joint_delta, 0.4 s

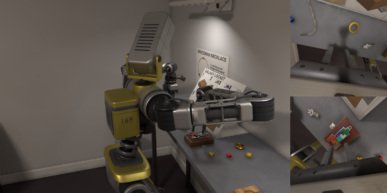R joints 98 32 -98 132 -91 68 44, 292 -25 81, 2 26 -96, 82 -55 -13, 36. L joints 81 82 -71 134 -84 98 47, 302 300 110, 0 0 -100, -9 -100 0, 35. Torso joints 378. Base. Camera -283 -956 636, 30 89 -33, 94 -33 -4

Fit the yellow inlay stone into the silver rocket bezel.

R527528482507532529642500 B500500500
